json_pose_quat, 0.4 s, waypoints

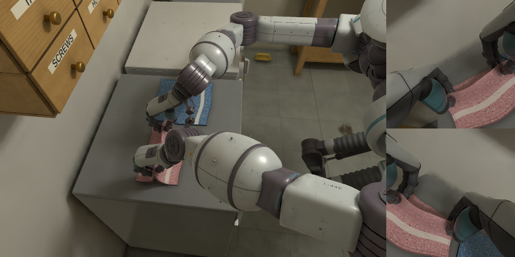R 836 140 64, 2 5 -100, 100 3 2, 4, tips 23 48 151, 30 72 153, 6 72 153. L 830 310 63, 3 -4 -100, -100 -4 -3, 3, tips 23 -48 151, 30 -72 153, 6 -72 153. Camera 614 687 845, 12 -57 -81, -99 -13 -5
{"right": {"position": [0.836, 0.140, 0.064], "rotation": [0.013, -0.696, -0.718, -0.026], "gripper": 0.004, "thumb": [0.023, 0.048, 0.151], "index": [0.030, 0.072, 0.153], "middle": [0.006, 0.072, 0.153]}, "left": {"position": [0.830, 0.310, 0.063], "rotation": [0.006, 0.719, -0.695, 0.024], "gripper": 0.003, "thumb": [0.023, -0.048, 0.151], "index": [0.030, -0.072, 0.153], "middle": [0.006, -0.072, 0.153]}}

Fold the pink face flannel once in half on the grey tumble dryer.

{"right": {"position": [0.859, 0.140, 0.121], "rotation": [-0.017, -0.694, -0.717, -0.056], "gripper": 0.000, "thumb": [0.023, 0.055, 0.149], "index": [0.030, 0.065, 0.152], "middle": [0.006, 0.069, 0.152]}, "left": {"position": [0.853, 0.311, 0.121], "rotation": [-0.026, 0.717, -0.694, 0.052], "gripper": 0.000, "thumb": [0.023, -0.054, 0.149], "index": [0.030, -0.066, 0.151], "middle": [0.006, -0.071, 0.152]}}
